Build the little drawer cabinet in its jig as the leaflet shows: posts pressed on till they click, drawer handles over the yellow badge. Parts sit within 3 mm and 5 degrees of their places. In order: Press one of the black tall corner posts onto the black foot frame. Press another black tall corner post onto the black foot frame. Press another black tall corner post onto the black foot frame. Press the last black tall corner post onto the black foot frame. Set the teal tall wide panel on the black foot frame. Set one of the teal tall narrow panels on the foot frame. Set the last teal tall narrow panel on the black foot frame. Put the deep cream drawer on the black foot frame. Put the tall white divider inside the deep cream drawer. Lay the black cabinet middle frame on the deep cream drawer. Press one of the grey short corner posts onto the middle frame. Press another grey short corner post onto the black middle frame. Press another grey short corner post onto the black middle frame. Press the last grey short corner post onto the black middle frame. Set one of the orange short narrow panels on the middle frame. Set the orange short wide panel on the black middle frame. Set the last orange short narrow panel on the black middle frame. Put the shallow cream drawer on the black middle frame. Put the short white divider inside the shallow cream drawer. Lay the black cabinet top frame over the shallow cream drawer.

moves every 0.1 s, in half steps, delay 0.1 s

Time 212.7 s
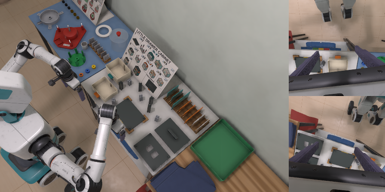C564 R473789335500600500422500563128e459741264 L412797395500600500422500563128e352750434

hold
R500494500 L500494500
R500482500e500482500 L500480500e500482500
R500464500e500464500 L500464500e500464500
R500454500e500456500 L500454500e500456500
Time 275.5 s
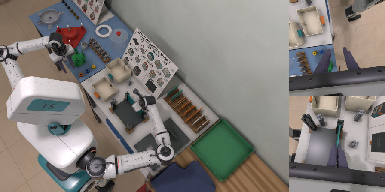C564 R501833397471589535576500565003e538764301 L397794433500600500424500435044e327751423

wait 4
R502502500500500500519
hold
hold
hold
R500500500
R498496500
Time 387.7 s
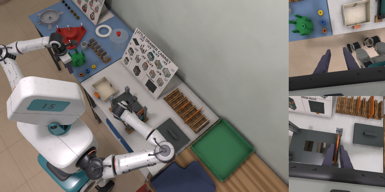C564 R506813370535589530565500424030e537744299 L397794433500600500565500424044e326748423

R500498500
R500484500
R502466500
R508446501
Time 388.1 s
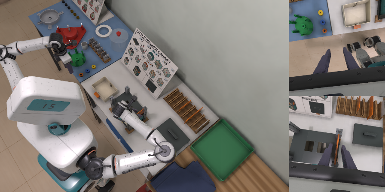C564 R506811370535589530565500424032e537743299 L398794433500600500565500424044e326748423

R518438502
R551452507
R590474513
R616498519e509518451
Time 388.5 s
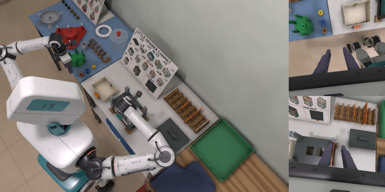C564 R518799372535589530565500424032e537741290 L397794433500600500565500424044e326748423

R629512522
R633514521
R635516521
R635516521
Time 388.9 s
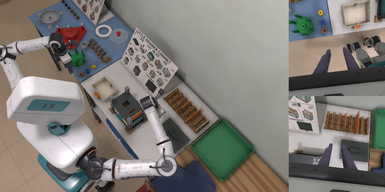C564 R543802376534589529565500424032e539745284 L397794433500600500565500424044e326748423

R635516523
R635516523e502512522
R633518523e499506532
R631520523
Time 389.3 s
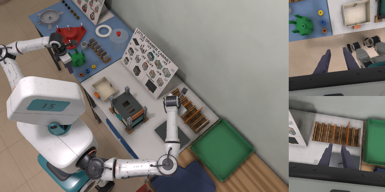C564 R573805381534589529565501424032e539749286 L398794433500600500565500424044e326748423

R627528522
R604550520
R576572515
R541582510
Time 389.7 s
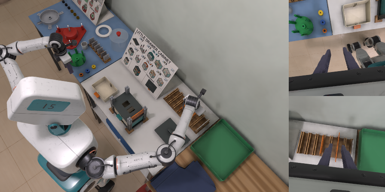C564 R598814385534589530565501424032e539753298 L398794433500600500565500424044e326748423

R515582507
R502564504
R498540502
R498518502
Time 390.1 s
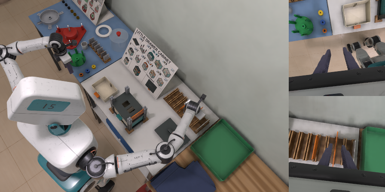C564 R602830385535589530565500424032e538761302 L398794433500600500565500424044e326748423

hold
R498502500
hold
hold
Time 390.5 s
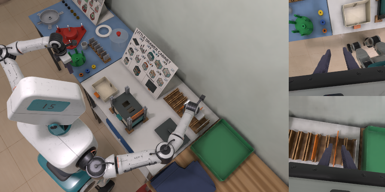C564 R601831386535589530565500424032e538762302 L398794433500600500565500424044e326748423

hold
R500506500498502500500
R498516500
R498526502
R498532502
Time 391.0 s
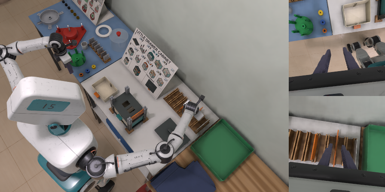C564 R601834386535589529564500423032e538763303 L397794433500600500565500424044e326748423

R498536500
R500536500
R502528500
R500518500
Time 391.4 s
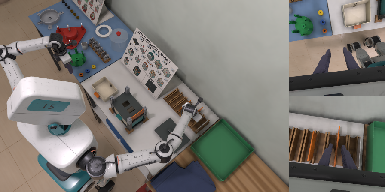C564 R601842386535589529564500423032e537767304 L398794433500600500565500424044e326748423

R500508500
hold
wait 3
R500500500500500500468
hold
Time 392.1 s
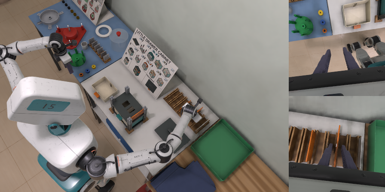C564 R601843386535589529564500423032e537768305 L398794433500600500565500424044e326748423

hold
hold
hold
hold
